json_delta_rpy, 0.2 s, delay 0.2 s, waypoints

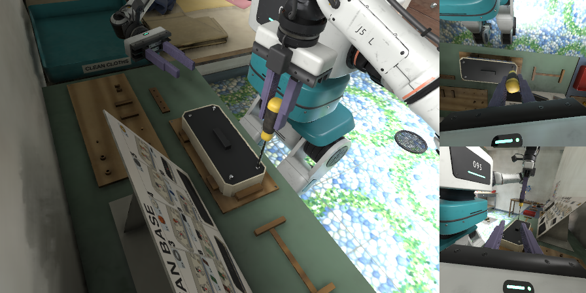R 352 -124 145, -25 97 -7, 97 25 0, 44. L 322 188 208, 1 0 -100, -16 99 0, 29. Base. Camera 672 467 583, -42 -52 -74, -83 55 9

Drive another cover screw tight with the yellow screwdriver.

{"right": {"position": {"x": 0.4, "y": 0.4, "z": 0.3}, "rotation": {"roll": -0.6, "pitch": -0.4, "yaw": 0.3}, "grip": 0.34}, "left": {"position": {"x": -0.4, "y": 2.1, "z": -4.0}, "rotation": {"roll": -0.3, "pitch": -0.1, "yaw": -26.9}, "grip": 0.00}}
